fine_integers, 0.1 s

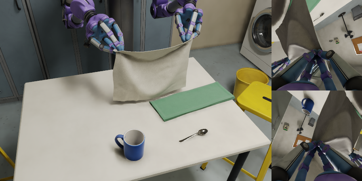R 553 -175 294, 85 34 -40, -21 92 33, 0, tips 0 -7 180, 10 1 184, -1 8 180, -14 3 179. L 547 138 294, 80 -45 -39, 30 87 -38, 2, tips 0 11 181, 9 1 183, 2 -10 183, -10 -3 184. Camera 1371 -391 769, -73 26 -63, 33 94 1
55280,-17541,29419,-89,20156,4842,0,0,-716,18016,1031,150,18381,-110,827,17982,-1406,347,17904,54676,13818,29415,838,20222,-6085,152,0,1089,18078,937,115,18304,182,-1023,18339,-991,-317,18359

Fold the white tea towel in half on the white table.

55278,-17542,29423,-88,20154,4843,0,0,1027,16973,-2028,48,16558,-13,-1483,16473,857,34,16643,54673,13820,29419,840,20220,-6083,0,0,-768,16950,-1908,11,16582,-18,1929,16517,2048,-24,16542
